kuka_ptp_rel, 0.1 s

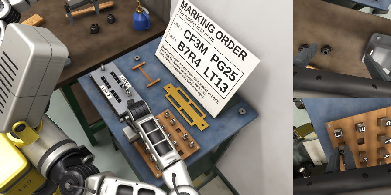R joints 121 63 -109 136 -75 86 -6, 297 -213 37, -1 0 -100, 97 -24 -1, 12. L joints 121 43 -109 66 -70 102 -82, 518 322 164, 0 0 -100, -97 23 0, 110. Torso joints 355. Base. Camera 52 -487 912, 38 37 -85, 67 -74 -2

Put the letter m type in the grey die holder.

R: PTP_REL {A1 1.69, A2 -1.04, A3 1.40, A4 -1.37, A5 2.81, A6 1.43, A7 -0.15}
R: GRIP(0.0)
L: PTP_REL {A1 -0.02, A2 -0.02, A3 0.00, A4 -0.05, A5 0.00, A6 0.00, A7 -0.03}
